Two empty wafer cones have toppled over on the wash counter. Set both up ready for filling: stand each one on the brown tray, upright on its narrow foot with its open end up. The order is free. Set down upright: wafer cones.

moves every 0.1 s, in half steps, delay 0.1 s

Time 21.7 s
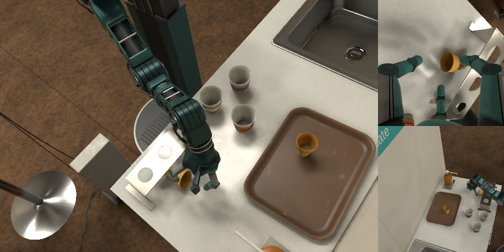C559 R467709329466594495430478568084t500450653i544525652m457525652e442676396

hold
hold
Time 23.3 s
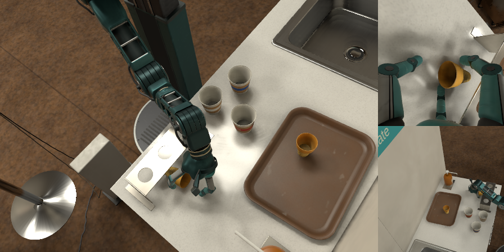C559 R463721328460591486427478565084t500450653i543525652m457525652e440685401

R498504499t500512500i490494500m510494500
Rt500512500i490494500m510494500
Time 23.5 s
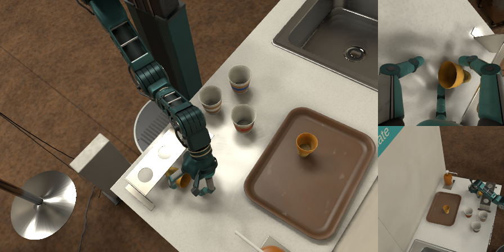C559 R463721328460591486427479565075t500455653i540523652m460523652e440685401

Rt500501500i497498500m503498500
Rt500505499i494497499m506497499
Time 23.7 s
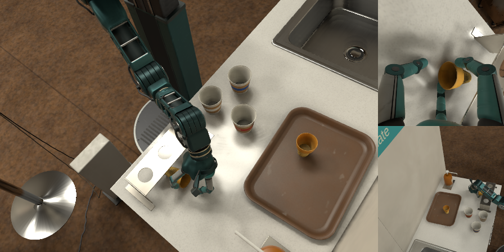C559 R463721328460591486427478565061t500462653i534520653m466520653e440685401

Rt500505498i494496498m506496498
Ri493496498m507496498
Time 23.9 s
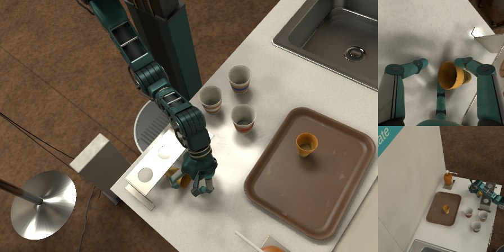C559 R463721328460591486427478565060t500463652i534519652m466519652e440685401

R502498501t500503499
R509492495
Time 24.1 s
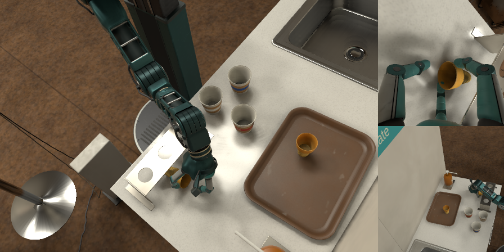C559 R463721328460591486427478565056t500467651i533519652m467519652e440685401

R522484487
R531478482
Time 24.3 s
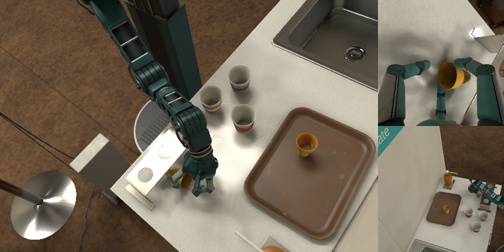C559 R464720327460591486427479565056t500467651i533519652m467519652e440685401

R535476480
R534476479
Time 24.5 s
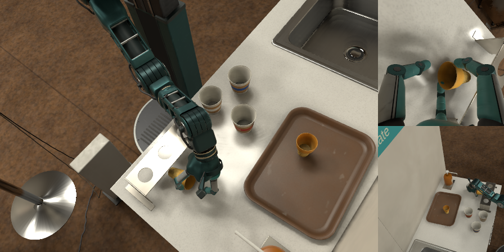C559 R468718325460591486427478565056t500468651i533519652m467519652e442680399

R528480482
R516488490
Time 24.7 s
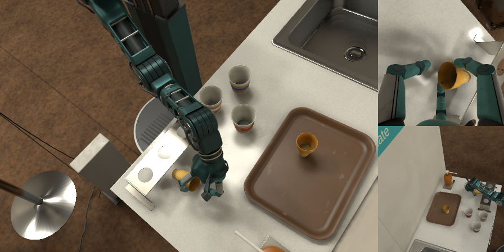C559 R471716323460591486428478565056t500468651i533519652m467519652e445674397

hold
hold
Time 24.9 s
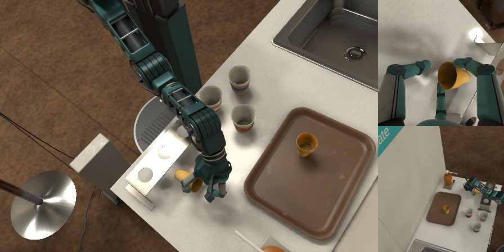C559 R472715322460591486427478565056t500468651i533519652m467519652e446670396

hold
hold
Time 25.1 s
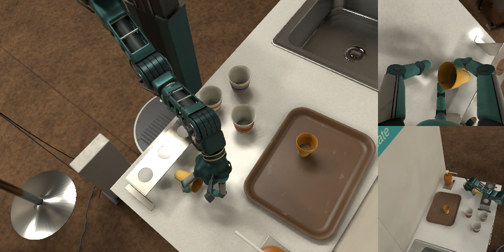C559 R472715322460591486427478565056t500468651i533519652m467519652e446670396

hold
hold
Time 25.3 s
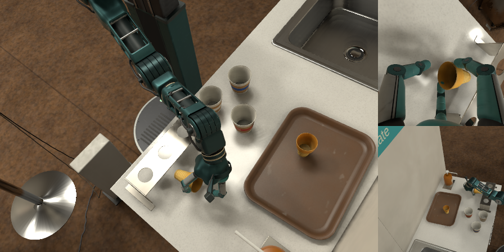C559 R472715322460591486427478565056t500468651i533519652m467519652e446671396

hold
hold
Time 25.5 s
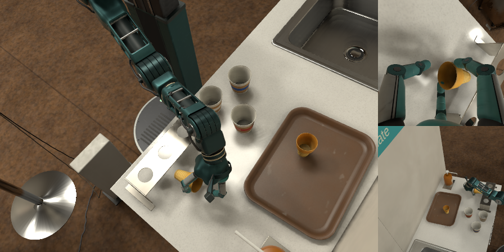C559 R472715322460591486427478565056t500468651i533519652m467519652e446671396

hold
hold
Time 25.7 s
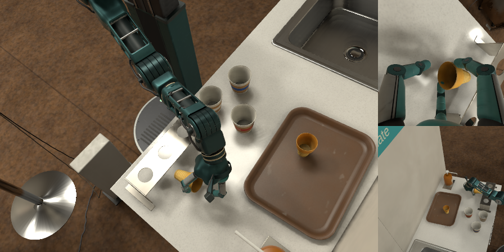C559 R472715322460591486427479565056t500468651i533519652m467519652e446671396

R514492496498496493500
R529484493497492485500
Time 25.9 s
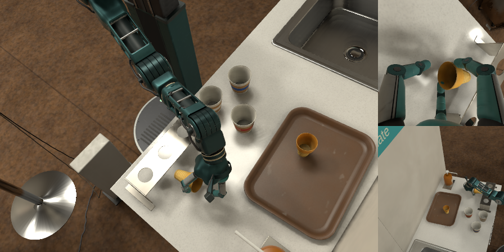C559 R473715322461591485427479565056t500468651i533519652m467519652e446671396

R543476489496488476500
R550472490496486471500
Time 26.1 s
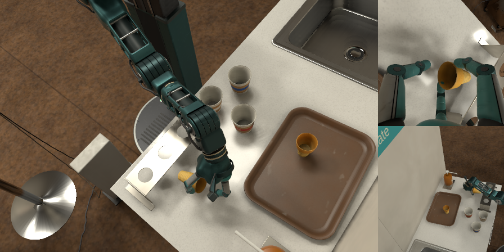C559 R477713321467593483424485563056t500468651i533519652m467519652e446670396

R556468489496484468500
R559466489494484466500
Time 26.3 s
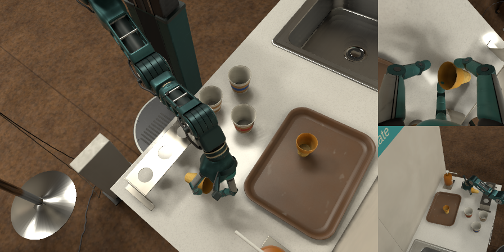C559 R482710320479596480419494559056t500468651i533519652m467519652e446670395

R559464489493484465500
R557466491493484465500
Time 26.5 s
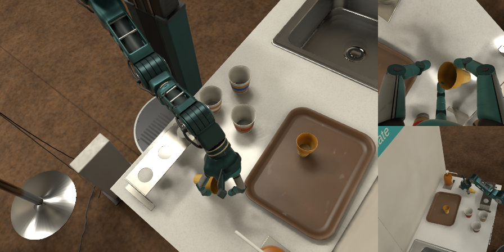C559 R489706318491597477416505554056t500468651i533519652m467519652e445670395

R556468492494484464500
R555468494494482464500
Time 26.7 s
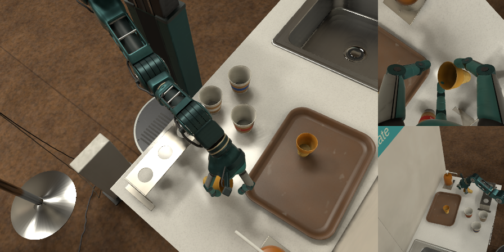C559 R495703317505597474414517549056t500468651i533519652m467519652e444670394

R554470495491484464500
R555472496491484464500
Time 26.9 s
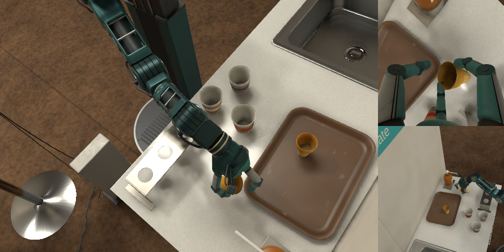C559 R502699317519594473414529543056t500468651i533519652m467519652e443670394

R555474499492484462500
R554478501492486462500
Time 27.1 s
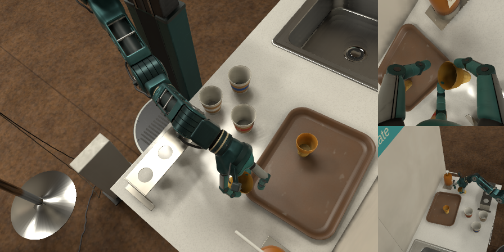C559 R510695316536589471418545535056t500468651i533519652m467519652e442671393

R551488504491486464500
R552494507491488464500
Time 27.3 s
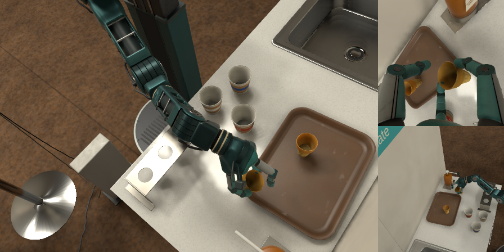C559 R515694317548583471423556530056t500468651i533519652m467519652e442673394

R549500510491490464500
R545504514491490467500
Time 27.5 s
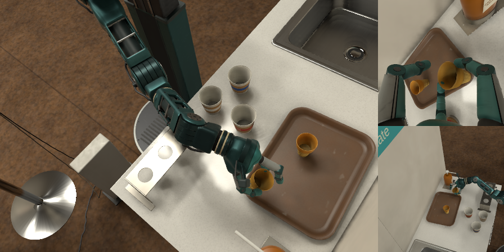C559 R520693317557577470427564526056t500468651i533519652m467519652e441674394

R540508515492492470500
R537506515493494471500
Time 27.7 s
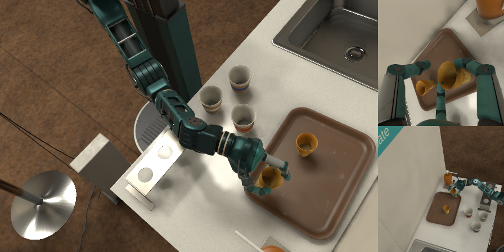C559 R525694319568567470436574521056t500468651i533519652m467519652e441677396

R531508516495496475500
R528506516495498478500
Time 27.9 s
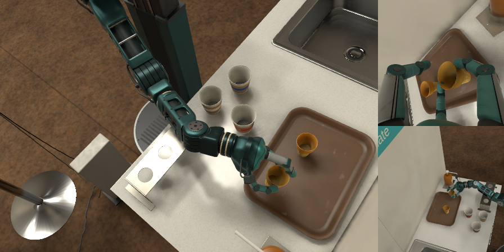C559 R528694320573562470441579519056t500468651i533519652m467519652e441678397

R524508518497498482500
R521510515497498485500
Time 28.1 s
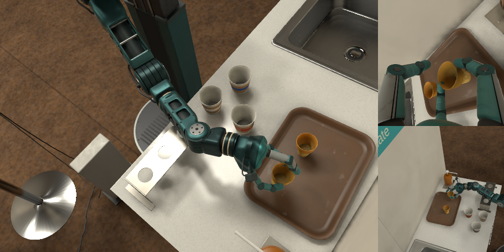C559 R532695322578555470448584517056t500468651i533519652m467519652e442680399

R518510513496500486500
R514514512496500489500
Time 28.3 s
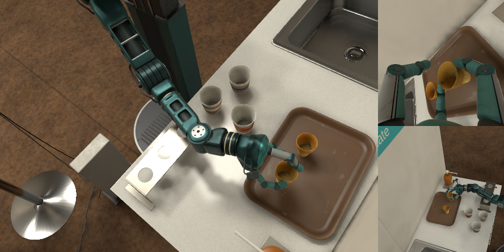C559 R534696323581550469452586516056t500468651i533519652m467519652e443681399

R509520508498500493500
R505526504
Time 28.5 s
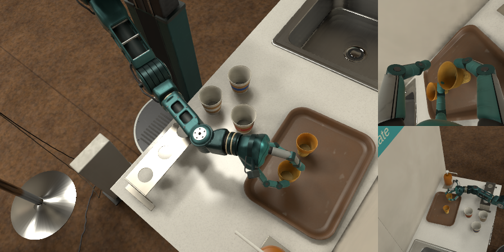C559 R535697324582548469455588515056t500468651i533519652m467519652e443681400

R502526501500500497500
R499524502
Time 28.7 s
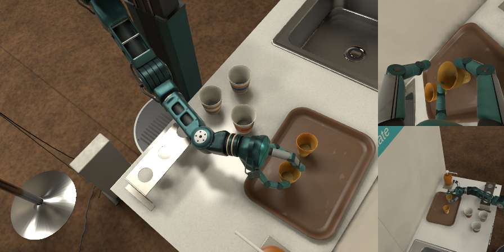C559 R535700324582547468455588516056t500468651i533519652m467519652e443681400

R498520499
R498518499
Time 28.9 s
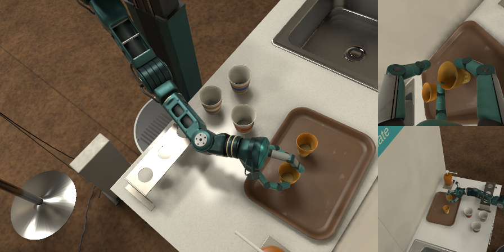C559 R535703325583547469456588515056t500468651i533519652m467519652e443681400

R500512500
R502510501
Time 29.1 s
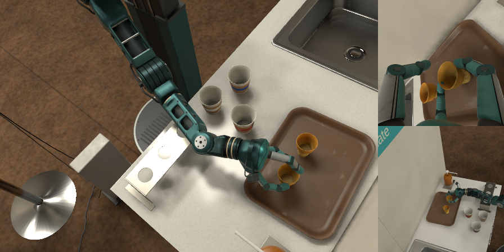C559 R535704324583547468456588515056t500468651i533519652m467519652e444679399

hold
hold
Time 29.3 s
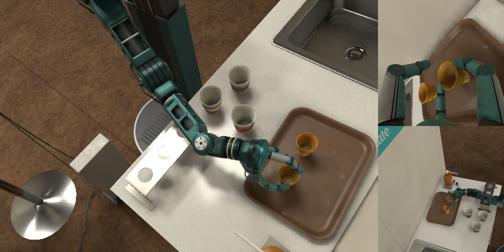C559 R535705324583547468456589515056t500468651i533519652m467519652e444679399

hold
hold
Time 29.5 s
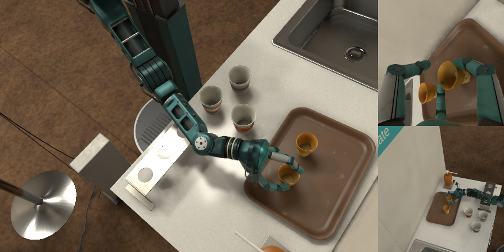C559 R535705324583547468456588515056t500468651i533519652m467519652e444678399

hold
hold
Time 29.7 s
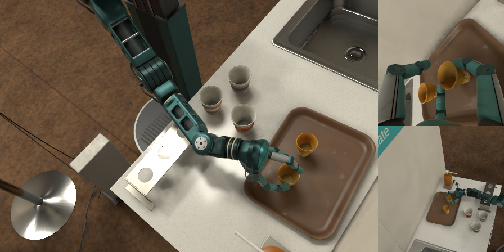C559 R535705324583547469456588515056t500468651i533519652m467519652e444678399

hold
hold
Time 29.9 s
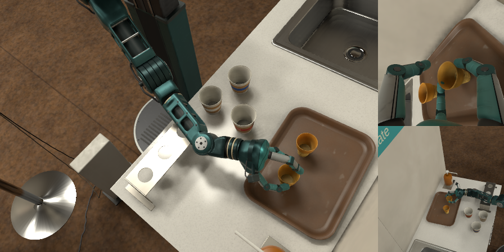C559 R535705324583547469456588515056t500468651i533519652m467519652e444678399

hold
hold
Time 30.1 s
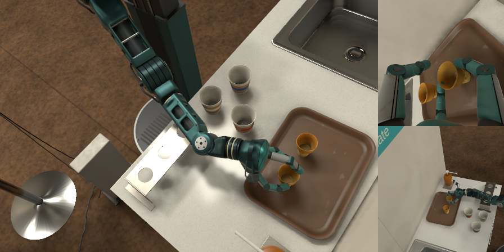C559 R535705324583547469456588515056t500468651i533519652m467519652e444678399

hold
hold
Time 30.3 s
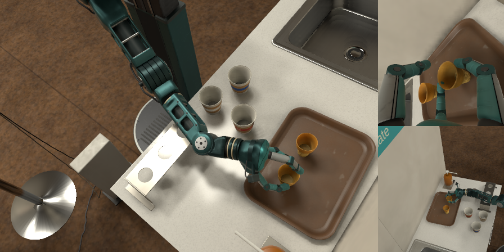C559 R535705324583547469456588515056t500468651i533519652m467519652e444678399

hold
hold
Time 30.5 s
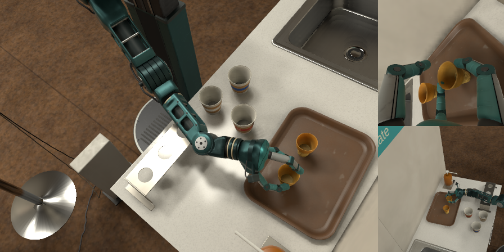C559 R535705324583547469456588515056t500468651i533519652m467519652e444678399

R500502500
R500504500t500496501i498499500m502499500
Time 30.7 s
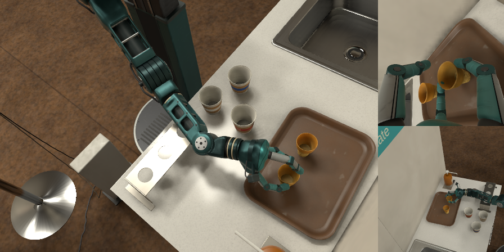C559 R535705324583547469456588515056t500468651i533519652m467519652e444678399

Rt500488502i505503501m495503501
Rt500483502i510506501m490506501
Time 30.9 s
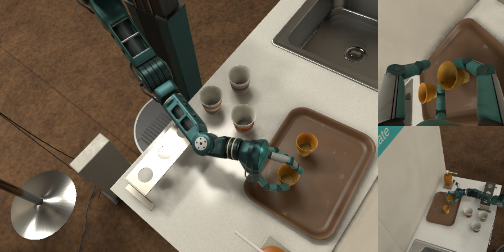C559 R535705324583547469456588515058t500465651i533519652m467519652e444678399

Ri510506500m489506500
R500496500t500493500m493504500
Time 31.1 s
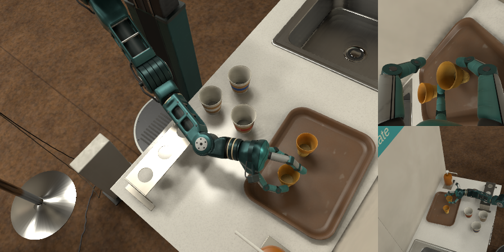C559 R535706324583547469456588516074t500454653i539523653m461522653e444678399

R499488502
R496482502
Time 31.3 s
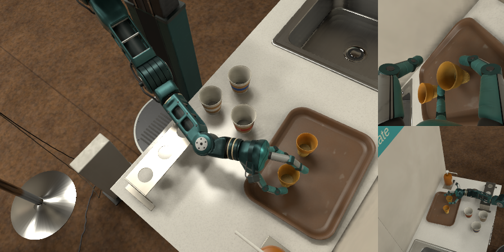C559 R535705324583547469456588515083t500450653i543525653m457525653e444678399

R493474502
R492468504
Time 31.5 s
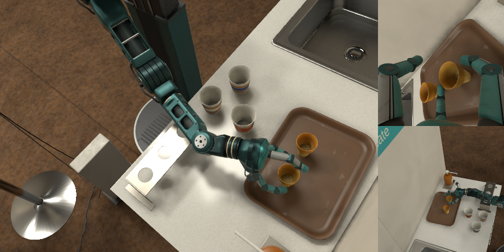C559 R535703325583547469456588515084t500450653i544525652m457525653e443680399

R489458504
R488450505
